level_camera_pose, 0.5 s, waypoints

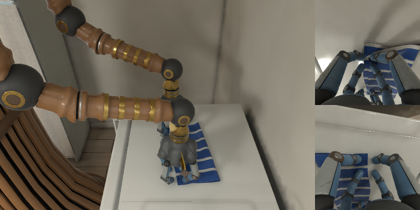R 32 749 548, -4 100 -1, -77 -3 63, 48, tips 0 -36 177, 30 0 178, 0 31 178, -30 0 178. L 18 747 754, -4 99 -10, 64 10 76, 27, tips 0 23 178, 24 0 178, 0 -23 178, -24 0 178. Camera 768, -3 62 78, 100 5 0
R508687387496600499423497563048t500500500i500500500m500500500r500500500 L504687438496599490564510576027t500500500i500500500m500500500r500500500

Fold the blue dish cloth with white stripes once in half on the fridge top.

R508688387495600499423496563051t500500502i504500501m500504501r495500501 L502687445496599489564511576058t500520502i511500501m500488501r489500500
